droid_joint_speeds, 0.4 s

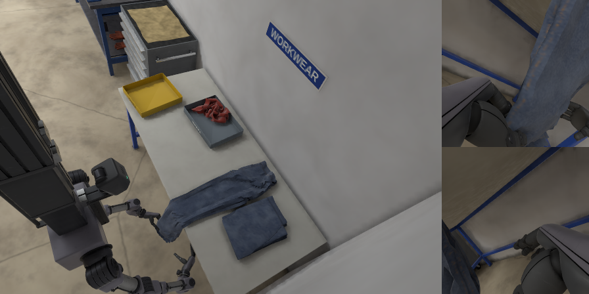R joints 15 14 39 109 -63 -46, 451 -168 561, -1 95 -31, 100 3 5, 96, tips 15 -12 123, 26 105 124, 5 106 125, -16 106 121, -40 102 103. L joints -11 -2 79 85 -44 -23, 370 33 560, 6 -94 -34, -99 -8 6, 0, tips 15 -34 125, 21 -50 125, 5 -49 126, -11 -48 122, -36 -86 110. Torso joints 344. Base. Camera 183 -548 2415, 39 43 -81, 86 -48 16

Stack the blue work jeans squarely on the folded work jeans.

[-0.06, -0.06, 0.17, -0.17, 0.03, 0.14, 0.00, 0.000, 0.000, 0.000, 0.000, 0.000, 0.000, 0.000, 0.000, 0.000, 0.000, 0.000, 0.000, 0.000, 0.000, 0.000, 0.00, 0.00, 0.00, 0.00, 0.00, 0.00, 1.00, 0.000, 0.000, 0.000, 0.000, 0.000, 0.000, 0.000, 0.000, 0.000, 0.000, 0.000, 0.000, 0.000, 0.000, 0.000, 0.000, 0.000, 0.000, 0.000]
